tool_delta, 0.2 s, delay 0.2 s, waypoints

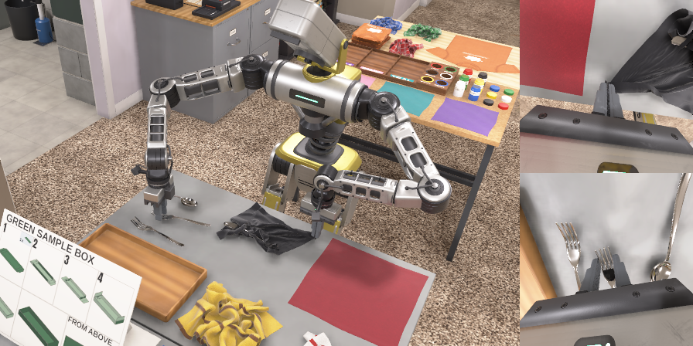R -255 1105 1264, 0 100 0, 29 0 96, 23. L 225 1100 1196, -2 100 0, -86 -2 51, 2. Base. Camera 1952, 3 59 80, 100 -5 0

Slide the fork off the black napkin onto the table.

R505502500500500501477 L500500500500500500498 B500500500
